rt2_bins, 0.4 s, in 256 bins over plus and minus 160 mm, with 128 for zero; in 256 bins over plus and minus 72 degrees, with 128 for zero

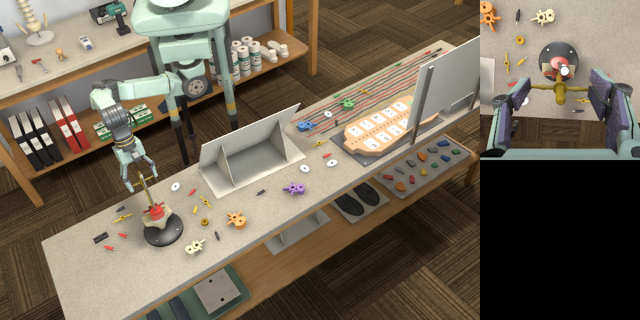R 759 -148 1025, 21 11 -97, 56 -83 3, 82. Base. Camera 1714 262 2039, -70 -5 -71, 4 99 -11

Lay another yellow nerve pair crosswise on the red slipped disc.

0 126 127 94 142 104 126 87 128 128 128
